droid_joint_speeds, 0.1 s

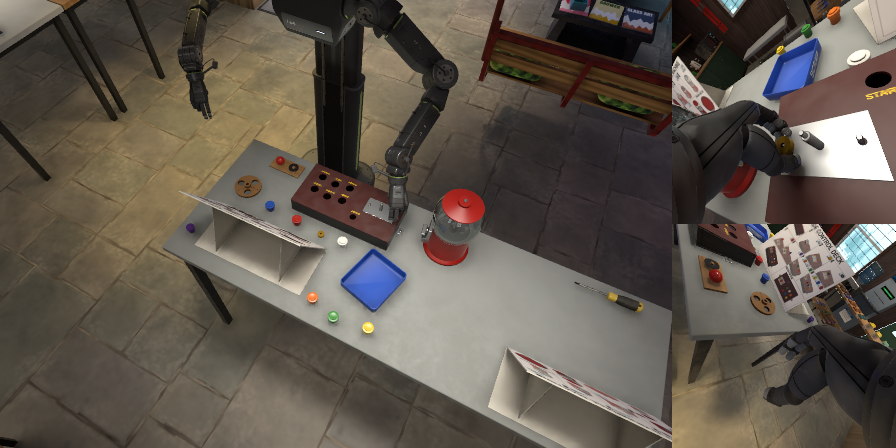R joints -13 63 -12 115 66 -45 -18, 396 -297 953, 0 0 -100, 76 65 0, 50, tips 13 8 104, 20 71 106, 5 71 105, -8 34 56, -18 33 50. L joints -4 62 -22 87 26 -41 61, 438 501 874, 0 -1 -100, -86 -51 0, 27, tips 14 -20 104, 20 -59 105, 5 -60 105, -8 -34 52, -18 -33 47. Torso joints 880. Base. Camera 1252 720 2090, -47 -25 -84, -48 88 0

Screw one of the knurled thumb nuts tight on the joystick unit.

[-0.01, 0.00, 0.00, 0.01, -0.01, 0.00, 0.01, 0.38, 0.000, 0.000, 0.000, 0.000, 0.000, 0.000, 0.000, 0.000, 0.000, 0.000, 0.000, 0.000, 0.000, 0.000, 0.000, 0.04, -0.06, 0.05, -0.07, 0.06, -0.05, -0.05, 0.71, 0.000, 0.000, 0.000, 0.000, 0.020, 0.000, 0.000, 0.000, 0.000, 0.000, 0.000, 0.000, 0.000, 0.000, 0.000, 0.001, 0.000, 0.000, 0.00]
